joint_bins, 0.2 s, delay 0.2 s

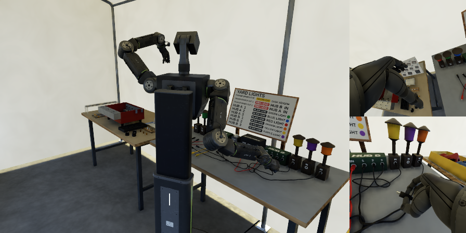R joints -51 1 47 106 58 -24 20, 143 -511 887, 51 15 -85, 32 -95 3, 2, tips 15 27 90, 17 46 92, 6 38 53, -8 36 47, -18 35 43. L joints -8 131 35 97 117 -70 29, 478 306 1465, 0 0 -100, -100 0 0, 81, tips 13 10 103, 18 -89 104, 3 -90 105, -11 -90 102, -24 -88 86. Torso joints 889. Base. Camera -1211 -461 1570, 89 37 -28, 38 -92 0

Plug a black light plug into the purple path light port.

146 129 135 124 92 120 159 0 128 128 128 128 128 128 128 128 128 128 128 128 128 128 128 128 128 128 128 128 128 128 255 128 128 128 128 128 128 128 128 128 128 128 128 128 128 128 128 128 128 128
